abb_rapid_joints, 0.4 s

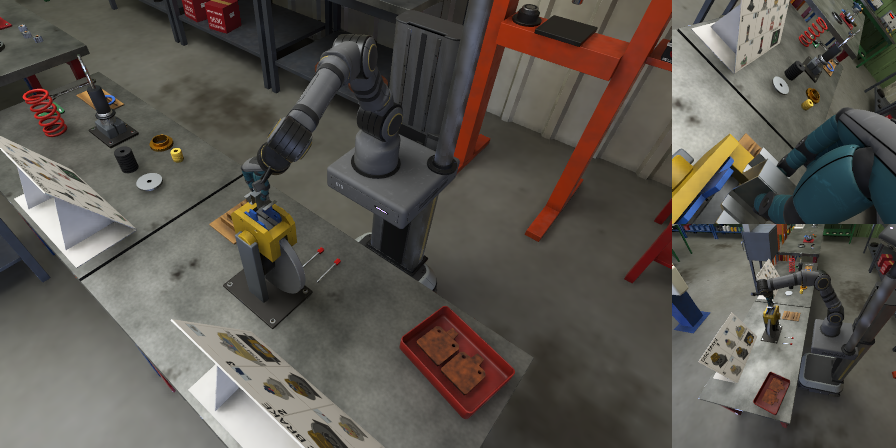R joints 2 24 21 76 -43 96 111, 501 1 341, 0 1 -100, -2 -100 -1, 5, tips 13 26 104, 14 50 105, 6 38 53. Torso joints 530. Base. Camera 904 569 987, -51 -44 -74, -65 76 0
MoveAbsJ [1.5,23.5,21.0,75.6,-42.5,95.6,110.7], vmax, fine, tool0;
g_MoveTo 5.0;
Set_thumb [13.3,26.3,103.9];
Set_index [13.6,49.5,105.5];
Set_middle [5.7,38.2,52.7];
Set_torso [529.9];
Set_base [0.0,0.0,0.0];

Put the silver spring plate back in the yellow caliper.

MoveAbsJ [0.6,24.0,20.6,77.2,-44.2,94.4,112.2], vmax, fine, tool0;
g_MoveTo 0.0;
Set_thumb [16.0,51.4,92.8];
Set_index [18.3,24.1,92.7];
Set_middle [5.7,38.2,52.6];
